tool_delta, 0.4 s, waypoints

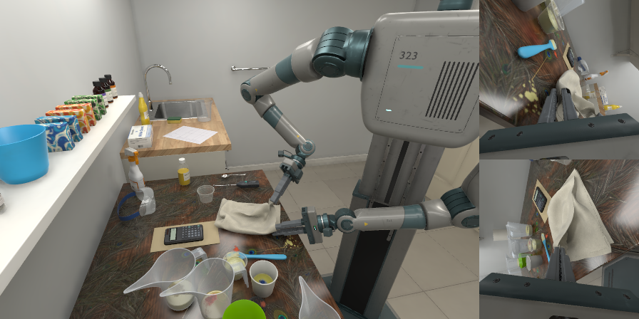R 139 613 816, -55 62 -57, 45 79 42, 2. L 134 685 720, -92 34 18, -29 -92 26, 13. Camera 1508, 0 46 89, 100 0 0

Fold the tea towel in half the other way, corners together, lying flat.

R500500500500500500498 L501501465
